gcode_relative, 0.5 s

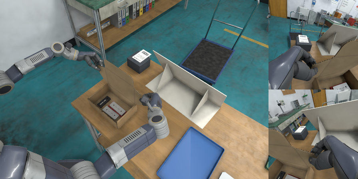R 612 -187 1019, -1 79 -62, 100 4 3, 0, tips 15 40 123, 20 53 125, 4 55 125, -13 53 121, -28 52 109. L 599 123 1022, 5 -79 -62, -100 -4 -3, 0, tips 15 -40 123, 20 -53 125, 4 -54 124, -13 -52 122, -28 -52 109. Base. Camera 241 -492 1708, 44 43 -79, 69 -72 0

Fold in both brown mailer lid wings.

T1 G91 G1 X-5.3 Y-0.5 Z0.1 A0.5 B-0.5 C-6.9 S0.0
T2 G91 G1 X-5.0 Y-1.1 Z-1.2 A-0.3 B-0.3 C6.4 S0.0
